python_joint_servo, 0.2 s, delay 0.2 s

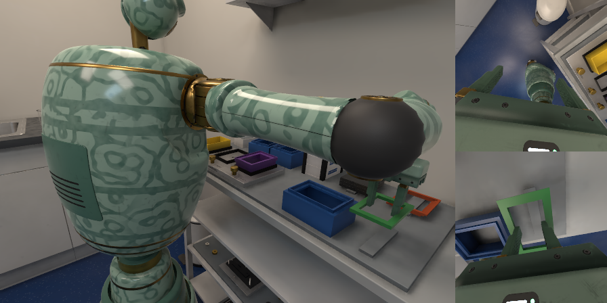R joints 97 119 -91 116 123 -105 51, 236 -575 105, 1 0 -100, -35 -94 0, 41. L joints 134 75 -109 123 147 -121 106, 379 345 219, 0 0 -100, 29 -96 0, 110. Torso joints 304. Base. Camera -361 -533 400, 80 50 -33, 53 -85 1
right.servo_j([1.692, 2.071, -1.588, 2.018, 2.142, -1.838, 0.882])
right.gripper.move(0.041)
left.servo_j([2.344, 1.305, -1.908, 2.145, 2.570, -2.115, 1.849])
left.gripper.move(0.110)
torso.move(0.304)
base.move(0.000, 0.000, 0.000)

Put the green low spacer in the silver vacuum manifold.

right.servo_j([1.614, 1.905, -1.462, 2.172, 2.208, -1.889, 1.227])
right.gripper.move(0.046)
left.servo_j([2.341, 1.306, -1.908, 2.145, 2.567, -2.113, 1.847])
